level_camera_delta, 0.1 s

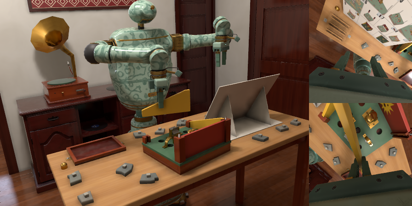R 5 332 1080, 0 100 0, 19 0 -98, 9. L 360 233 1471, 0 100 0, -62 0 -78, 62. Base. Camera 555, -2 29 96, 100 6 0

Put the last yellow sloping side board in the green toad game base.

R494499483500532500491 L500500500 B500500500
